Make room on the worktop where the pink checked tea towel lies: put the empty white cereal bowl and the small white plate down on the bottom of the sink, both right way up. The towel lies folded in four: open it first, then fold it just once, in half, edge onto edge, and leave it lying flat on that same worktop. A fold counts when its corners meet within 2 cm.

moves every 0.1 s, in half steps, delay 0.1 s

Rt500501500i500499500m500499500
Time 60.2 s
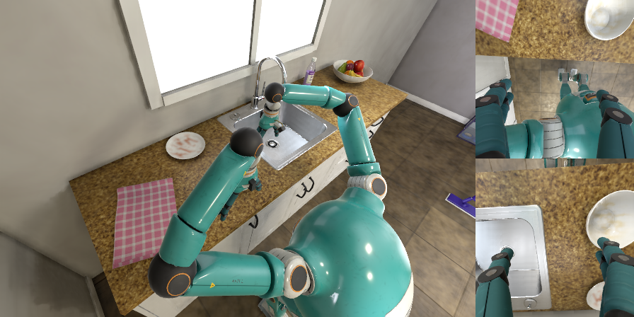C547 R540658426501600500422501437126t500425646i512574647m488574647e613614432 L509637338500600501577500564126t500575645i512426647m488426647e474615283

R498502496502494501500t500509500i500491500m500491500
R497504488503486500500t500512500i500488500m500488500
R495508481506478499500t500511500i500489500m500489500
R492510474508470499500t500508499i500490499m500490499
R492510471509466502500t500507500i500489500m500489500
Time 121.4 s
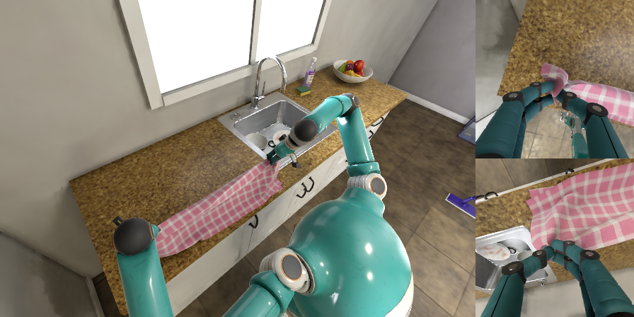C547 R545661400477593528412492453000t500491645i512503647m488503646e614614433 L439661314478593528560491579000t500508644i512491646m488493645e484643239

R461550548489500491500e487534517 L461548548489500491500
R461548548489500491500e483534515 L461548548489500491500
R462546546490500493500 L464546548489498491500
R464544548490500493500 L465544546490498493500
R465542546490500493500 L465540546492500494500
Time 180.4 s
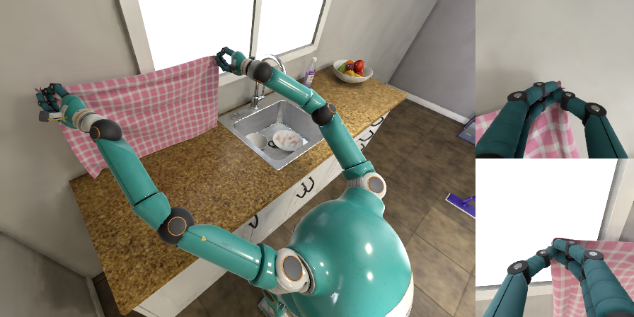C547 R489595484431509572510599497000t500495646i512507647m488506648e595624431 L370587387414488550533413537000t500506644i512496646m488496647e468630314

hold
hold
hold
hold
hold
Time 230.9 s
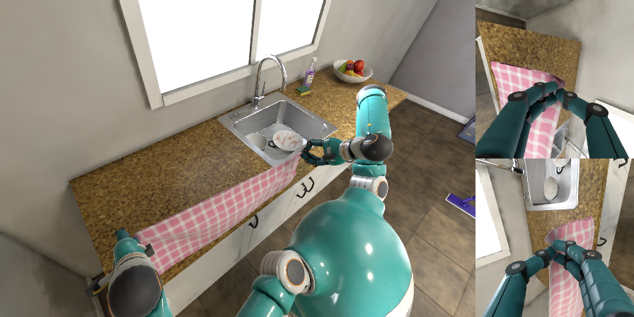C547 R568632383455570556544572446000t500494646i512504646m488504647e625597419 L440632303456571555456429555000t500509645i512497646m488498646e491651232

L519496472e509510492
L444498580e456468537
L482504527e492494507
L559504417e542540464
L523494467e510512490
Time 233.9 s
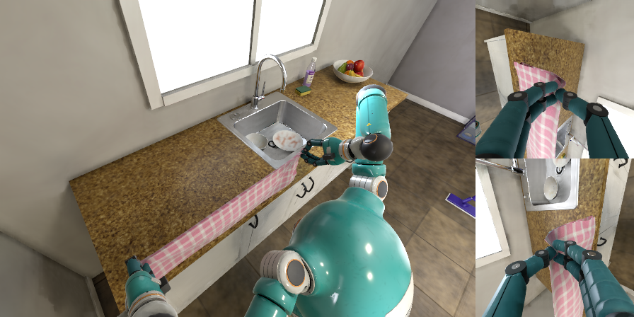C547 R568632383455570556544572446000t500494646i512504646m488504647e625597419 L452631287455570556456428554000t500509645i512497646m488498646e498657226

hold
hold
hold
hold
hold
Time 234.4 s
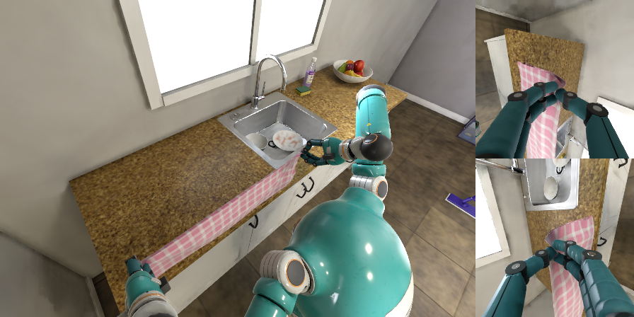C547 R568632383455570556544572446000t500494646i512504646m488504647e625597419 L452631287455570556456428554000t500509645i512497646m488498646e498657226

hold
hold
hold
hold
hold
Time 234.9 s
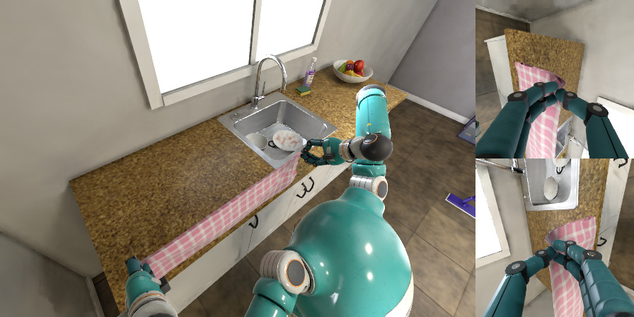C547 R568632383455570556544572446000t500494646i512504646m488504647e625597419 L452631287455570556456428554000t500509645i512497646m488498646e498657226

hold
hold
hold
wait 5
R504504495 L504504495
R509510489498500499500 L509508489498500499500
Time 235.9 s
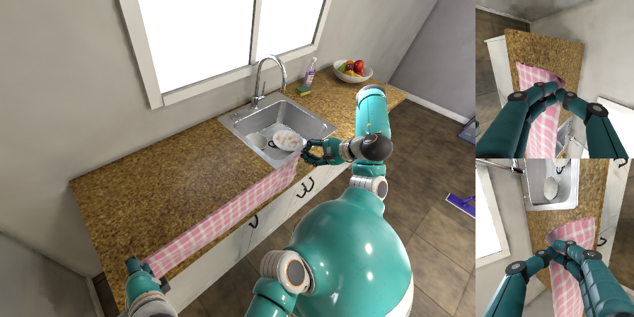C547 R569632383455570556544572446000t500494646i512504646m488504647e624597418 L452632287455570556456428554000t500509645i512497646m488498646e498658226

R513512483 L512514484497500498500
R516516482497500498500 L513516483497500498500
R514520485495500496500 L513520483495500496500
R510524487494500495500 L511524486495500496500
R506528492492500494500 L506530492494500495500e508512496
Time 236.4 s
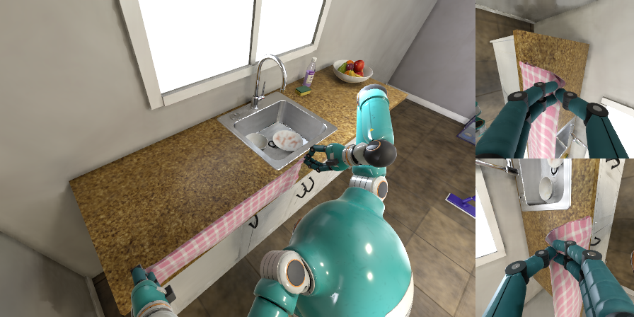C547 R572636379456572554545570445000t500494646i512504646m488504647e624596417 L455635283456572554455431556000t500509645i512497646m488498646e501660224

R502532497490500493500 L501532498490500493500e496512502
R500534503490500493500 L499532502490500493500e491510506
R500534503490500493500 L499534502490500493500e495510504
R499538502489500491500 L499536502489500491500e496510502
R498542503486500489500 L496542502486500489500e492510504
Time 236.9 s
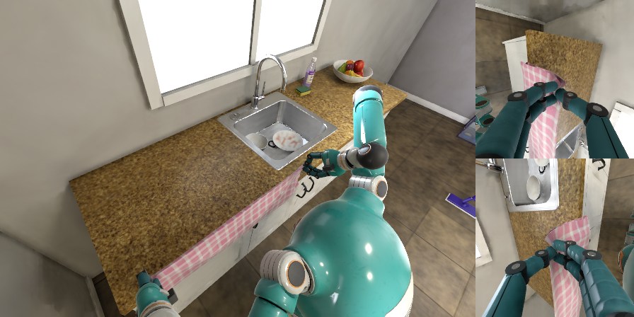C547 R573645378461579548550562439000t500494646i512504646m488504647e622598420 L456644282461578548451438561000t500509645i512497646m488498646e502663224

R495548506484500485500 L494550505483500487500e492506504
R494556508482500484500 L494556508481500485500
R491558511481500485500 L491556511479500484500e510478493
R488556516479500484500 L488556516479500484500e514462491
R479556527479500484500 L481556525481500485500e499458502
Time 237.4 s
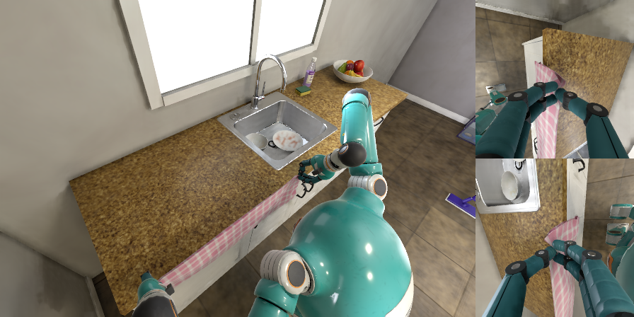C547 R571659379472589535557545431000t500494646i512504646m488503647e618607427 L455659283472590535444456570000t500509645i512497646m488498646e501662224

R472556537481500485500 L470558535481500485500e480460513
R466556544483500487500 L464556543481500485500e463460525
R462552546483500487500 L464552548483500487500e453464535
R460546550484500488500 L462548549484498488500e448470541
R458544551486500489500 L460544550486498489500e445472549
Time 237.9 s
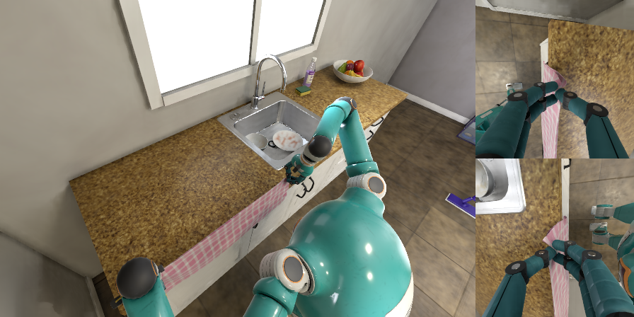C547 R564675389486597517562522425000t500494646i512504646m488503647e616623438 L447675293486597518439478576000t500509645i512497646m488498646e495651229

R459540554487500490500 L457538553487500490500
R459534554489500491500 L457534553489500491500
R455526556492500494500 L456526557492500494500
R455520556494500495500e488524506 L456520557492500497500
R455518556494500495500e488516503 L455518556492500497500
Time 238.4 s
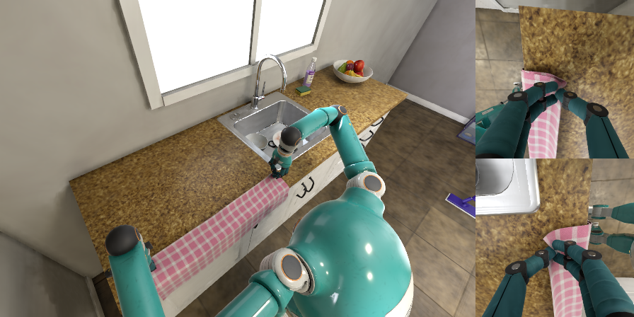C547 R552685403496600505563507423000t500494646i512504646m488503647e615636443 L435685307496600506437493577000t500509645i512497646m488498646e480643244

R455516556495500496500 L456516554494500495500
R456514554497500498500 L457514553495500496500
R461512551497502498500 L460510552
R466508544 L465508546
R468506538 L470506540500500500500
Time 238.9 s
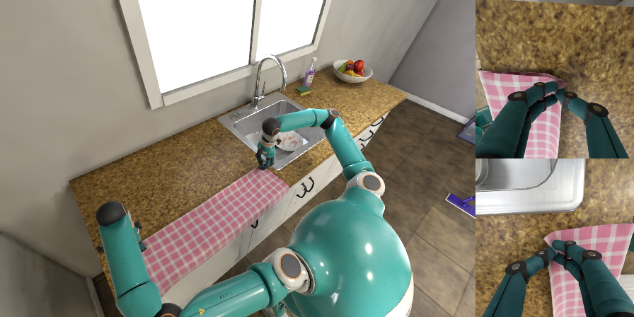C547 R540690418500600500563500422000t500494646i512504646m488503647e609641444 L423689322500600501437500578000t500509645i512497646m488498646e469640263

R469506537 L470506535
R472506537 L470506535499500502500
R472506537e482500494 L471504538
R471504538 L471504538e491494551
R469504537 L470506535
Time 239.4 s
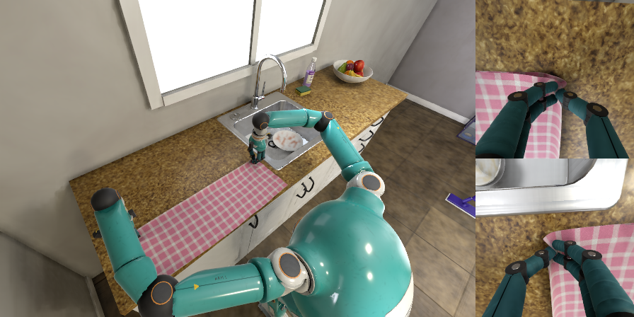C547 R532692429500600500563499422000t500494646i512504646m488503647e604643443 L415691332500600500437500578000t500509645i512497646m488498646e464641277

R470504535 L469504537
R472506537 L471508538
R472506537 L472506537
R474506531 L477504530
R480504523 L480502523
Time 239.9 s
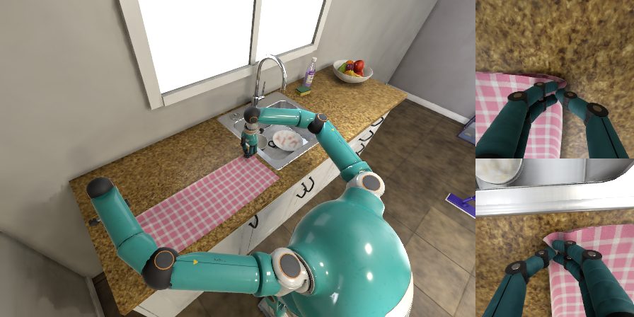C547 R523693439500600500563499422000t500494646i512504646m488503647e597644440 L407693342500600500437500578000t500509645i512497646m488498646e462641293

R490502513 L489502511
hold
L500500500
hold
hold
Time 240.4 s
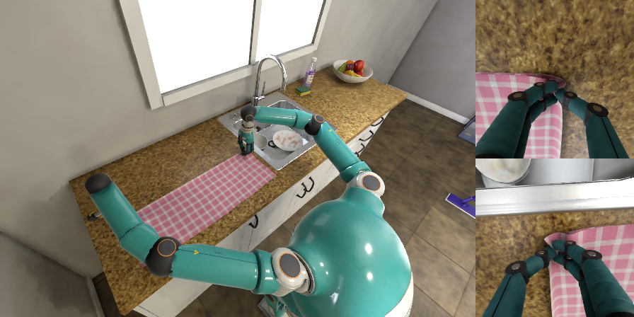C547 R521693442500600500563500422000t500494646i512504646m488503647e594645439 L404693346500600500437500578000t500509645i512497646m488498646e462642299

hold
L499500502
L496502505
L496502505
hold
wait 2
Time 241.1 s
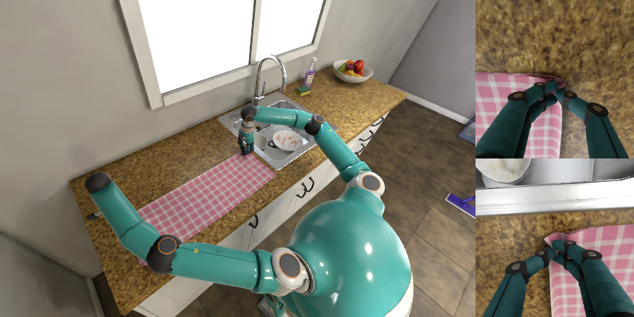C547 R521693442500600500563500422000t500494646i512504646m488503647e595645439 L404693346500600500437500578000t500509645i512497646m488498646e462642300

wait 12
R509480489505500504500 L507480490505500504500
R517458478510500507500 L517458478510500507500
R527436468514500511500e545458507 L527436465514500511500
R532426462516500512500 L532426462516500512500
R533424460516500512500 L532424459517500513500
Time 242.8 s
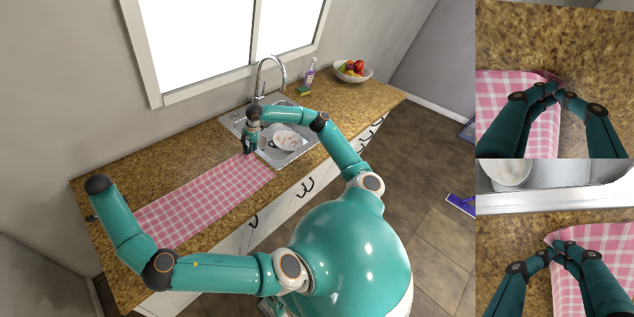C547 R525683437493599509563511423000t500494646i512504646m488503647e603637440 L408683341493599508438489577000t500509645i512497646m488498646e464637282

R533426460516500512500 L533424457519500512500
R534424458515500514500 L533424457517500511500
R536424457515500514500e533454490 L534426456514500511500
R537428455514500511500e528454486 L534428456514500511500
R535428454513500510500e525456484 L535428454514500511500
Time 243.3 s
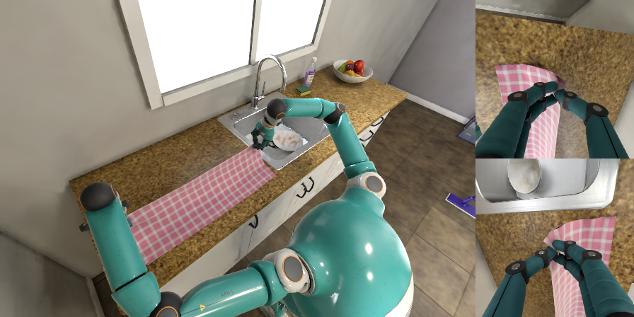C547 R533664427481596522560529426000t500494646i512504646m488503647e611628440 L416664331482596522440471574000t500509645i512497646m488498646e469637265

R535428454513500510500 L535428454513500510500
R537428455514500511500 L535428454513500510500
R539432452514500511500 L539432452514500511500
R542438449513500510500 L543438447514500511500
R543450447513500510500 L543450444513500510500
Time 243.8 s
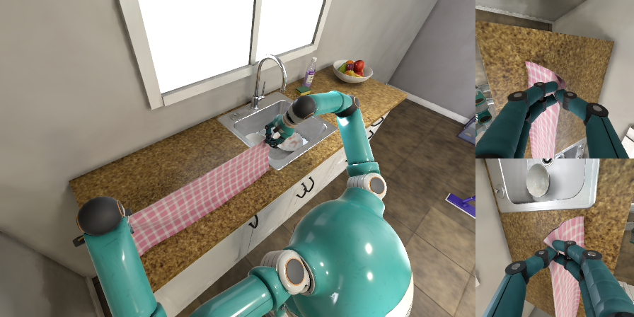C547 R544642413470588536556547431000t500494646i512504646m488503647e618614433 L427642317470588536444453569000t500509644i512497646m488498646e477640249

R544462446513500510500e521462476 L543464444513500510500
R545474444511500509500e521464476 L543476444511500509500e536520450
R547482442511500509500e515470477 L544482443511502509500e543518447
R539490452510500507500e510476480 L539488452508502506500e538518456
R530492465506500505500e508480483 L530492465508500503500e530514467
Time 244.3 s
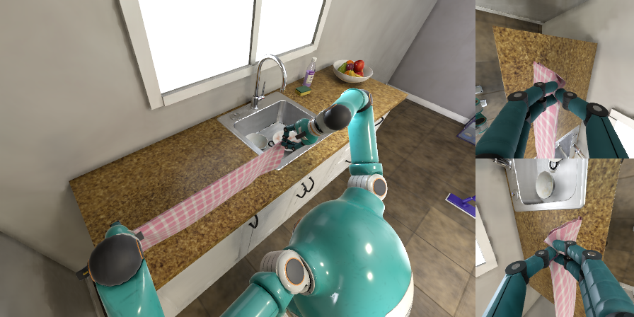C547 R555634399463581545551559437000t500494646i512504646m488503647e622607428 L438634304463581545449442563000t500509644i512497646m488498646e484645239

R515496481 L513496483e519506482
hold
L498500499500500500500
hold
L493500510
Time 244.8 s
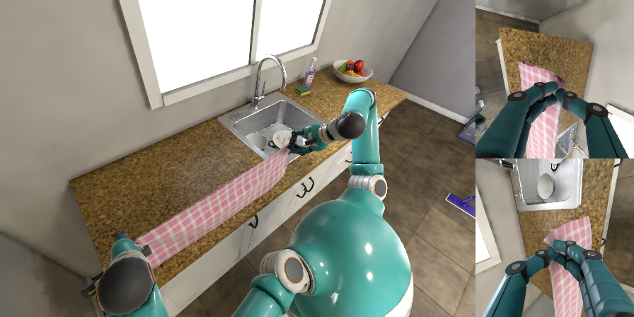C547 R559633394461579548550562439000t500494646i512504646m488503647e623604426 L442633299461579548450438561000t500509644i512497646m488498646e489647234

L454500563
L427500598
L486502522e489496511
L551500430e532530459
L515496477
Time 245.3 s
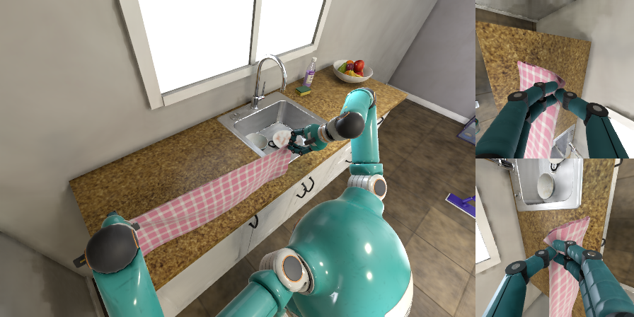C547 R559633395461579547550561439000t500494646i512504646m488503647e623604426 L434633309462580547450439562000t500509644i512497646m488498646e484643240

L451500564
L486504522
R498502506 L557502423e540532450
R507496490 L565496409
L526498462
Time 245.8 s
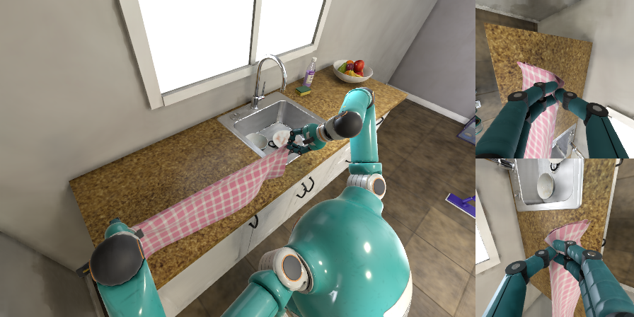C547 R559633394461579548550561439000t500494646i512504646m488503647e623604426 L441632300461579548450438561000t500509644i512497646m488498646e488647235

hold
R497502508
hold
hold
L501500498
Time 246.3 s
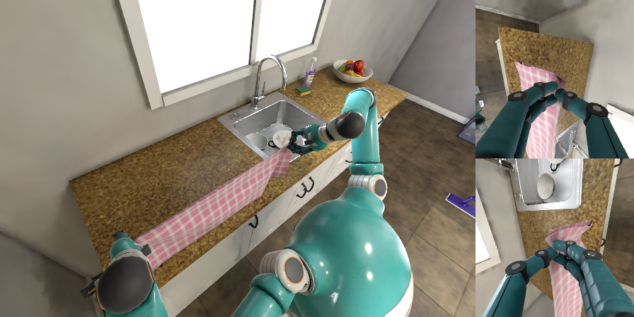C547 R559633394461579548550561439000t500494646i512504646m488503647e623604426 L442632299461579548450438561000t500509644i512497646m488498646e489647234

L501500498
L502498494
hold
hold
hold
